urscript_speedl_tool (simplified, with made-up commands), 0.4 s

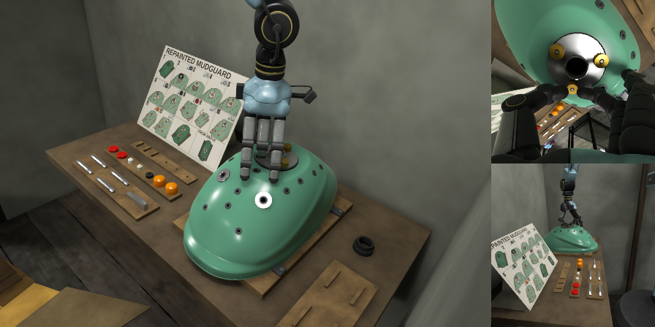R 64 416 665, -1 100 0, -6 0 -100, 13, tips 0 -20 159, 30 95 176, 0 16 160, -30 95 176. Base. Camera 626, 4 57 82, 100 -7 0

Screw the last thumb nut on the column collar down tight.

speedl(in_tool([-0.003, -0.001, 0.000, 0.01, 0.02, 1.77]), a=5)
rq_move(255)
set_thumb([0.000, 0.000, 0.000])
set_index([0.000, 0.000, 0.000])
set_middle([0.000, -0.004, 0.000])
set_ring([0.000, 0.000, 0.000])
set_base([0.000, 0.000, 0.000])
